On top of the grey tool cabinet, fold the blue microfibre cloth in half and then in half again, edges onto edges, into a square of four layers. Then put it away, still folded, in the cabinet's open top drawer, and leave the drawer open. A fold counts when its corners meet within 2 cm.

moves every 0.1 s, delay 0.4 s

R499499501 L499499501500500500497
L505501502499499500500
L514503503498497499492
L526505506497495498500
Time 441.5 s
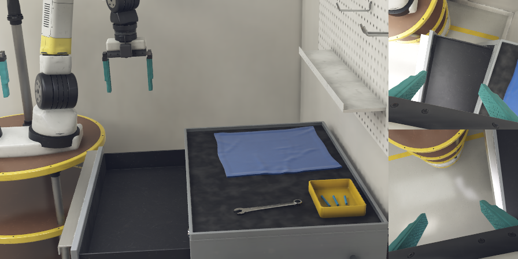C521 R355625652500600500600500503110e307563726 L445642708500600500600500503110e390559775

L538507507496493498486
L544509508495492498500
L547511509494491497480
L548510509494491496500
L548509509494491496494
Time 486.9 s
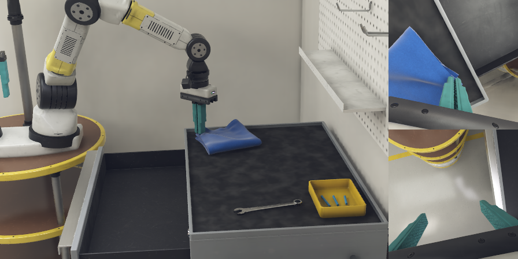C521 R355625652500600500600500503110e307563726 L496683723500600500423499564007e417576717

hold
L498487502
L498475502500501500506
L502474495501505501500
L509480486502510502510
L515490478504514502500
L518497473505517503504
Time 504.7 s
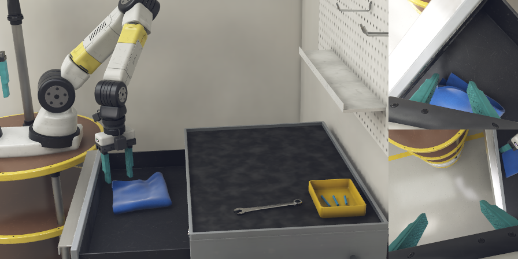C521 R355625652500600500600500503110e307563726 L433707694500600500586500551060e451589764

hold
L499494502
L499483502
L499471502
L499461502e486487519
L499456502e486489521
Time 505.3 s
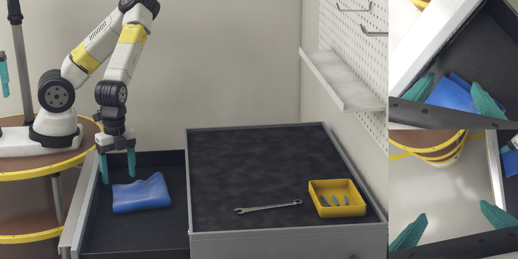C521 R355625652500600500600500503110e307563726 L433706694500600500586500551076e451589765

L499454503e487491520
L499457503e490494517
L499464502
L499476502
L499489502
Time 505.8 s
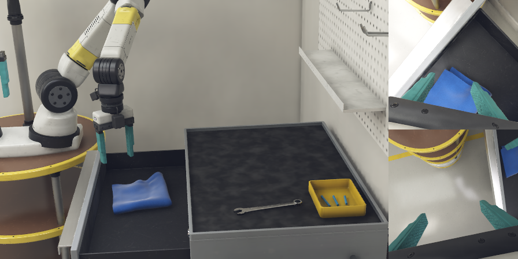C521 R355625652500600500600500503110e307563726 L433685695500600500586500551076e442582775

L499497501500500500500
hold
hold
hold
hold
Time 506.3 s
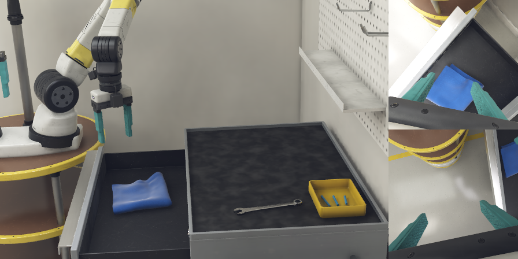C521 R355625652500600500600500503110e307563726 L433675695500600500586500551076e440581779

hold
hold
hold
hold
hold
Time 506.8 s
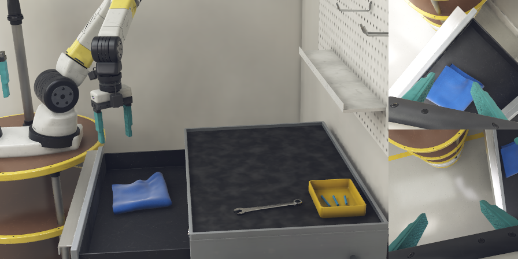C521 R355625652500600500600500503110e307563726 L433675695500600500586500551076e440581779

hold
hold
hold
hold
hold
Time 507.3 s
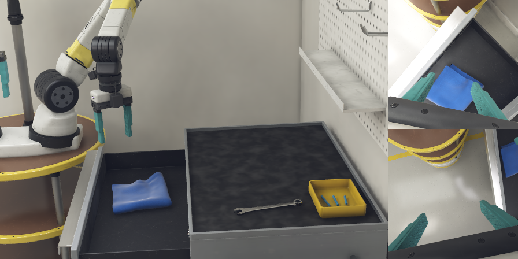C521 R355625652500600500600500503110e307563726 L433675695500600500586500551076e440581779

done
